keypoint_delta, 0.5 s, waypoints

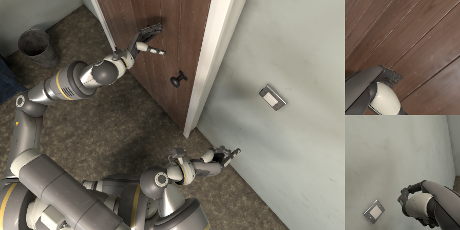R 123 693 106, 41 45 80, 87 9 -49, 0, tips 28 66 79, 24 89 104, 4 34 53, -9 31 50, -18 32 46. L -35 741 441, 99 9 11, 12 -12 -99, 81, tips 13 10 103, 20 -91 103, 4 -92 105, -10 -90 102, -24 -88 86. Camera 2088, 0 97 26, 100 0 0

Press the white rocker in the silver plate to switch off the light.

R536569583515498495514496493t500500501i500503498m500500500r500500500l500500500 L442501442500499498501499498t500500500i498502501m499502500
